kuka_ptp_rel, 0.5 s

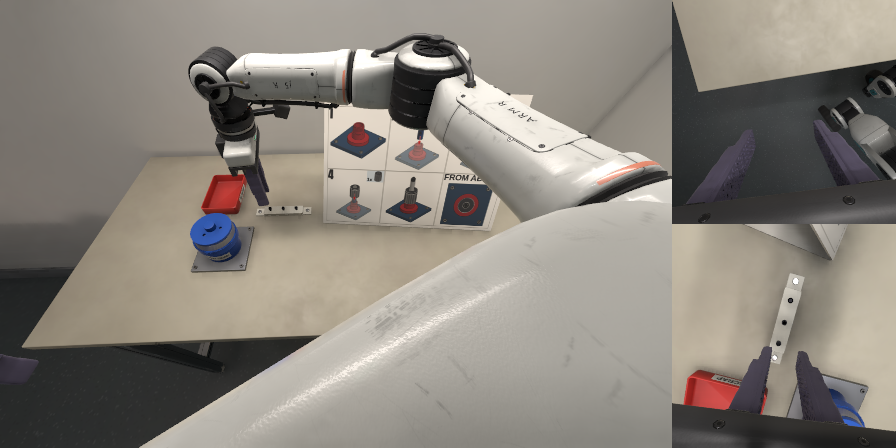R joints 90 14 -93 64 -90 88 -19, 566 -87 80, 1 -2 -100, -93 36 -2, 32. L joints 116 70 -104 123 -77 94 24, 362 300 173, 0 0 -100, -48 -88 0, 75. Torso joints 381. Base. Head -30 53. Camera 134 -38 492, 52 -30 -80, -50 -86 0

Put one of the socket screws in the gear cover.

R: PTP_REL {A1 -1.69, A2 1.55, A3 0.06, A4 -1.20, A5 0.18, A6 -1.57, A7 3.19}
L: PTP_REL {A1 0.00, A2 -0.07, A3 0.00, A4 -0.03, A5 0.01, A6 0.00, A7 0.03}
